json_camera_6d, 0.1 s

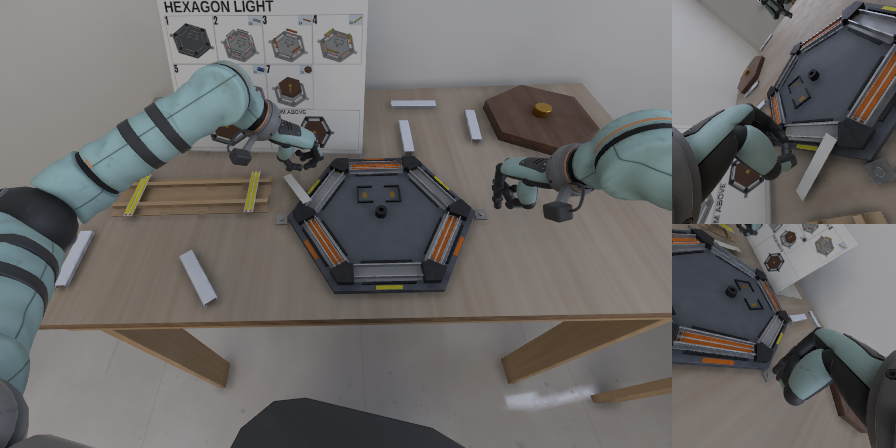R 270 -33 514, 3 59 81, -40 -73 55, 0, tips 18 37 67, 15 40 104, 5 37 62. L -63 -105 598, 0 53 85, -96 24 -15, 0, tips 14 -32 90, 16 -46 92, 6 -37 62. Base. Head 12 46. Camera 493, -3 -59 -81
{"right": {"position": [0.270, -0.033, 0.514], "rotation": [-0.915, 0.344, -0.211, -0.402, -0.733, 0.548], "gripper": 0.000, "thumb": [0.018, 0.037, 0.067], "index": [0.015, 0.040, 0.104], "middle": [0.005, 0.037, 0.062]}, "left": {"position": [-0.063, -0.105, 0.598], "rotation": [0.287, 0.815, -0.503, -0.958, 0.244, -0.152], "gripper": 0.000, "thumb": [0.014, -0.032, 0.090], "index": [0.016, -0.046, 0.092], "middle": [0.006, -0.037, 0.062]}, "base": [0.000, 0.000, 0.000], "head": [0.210, 0.802]}

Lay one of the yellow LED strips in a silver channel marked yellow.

{"right": {"position": [0.270, -0.033, 0.514], "rotation": [-0.915, 0.343, -0.211, -0.402, -0.734, 0.548], "gripper": 0.000, "thumb": [0.018, 0.038, 0.068], "index": [0.014, 0.040, 0.105], "middle": [0.005, 0.036, 0.063]}, "left": {"position": [-0.067, -0.103, 0.603], "rotation": [0.331, 0.794, -0.509, -0.944, 0.289, -0.162], "gripper": 0.001, "thumb": [0.015, -0.031, 0.090], "index": [0.015, -0.049, 0.092], "middle": [0.006, -0.037, 0.062]}, "base": [0.000, 0.000, 0.000], "head": [0.209, 0.802]}
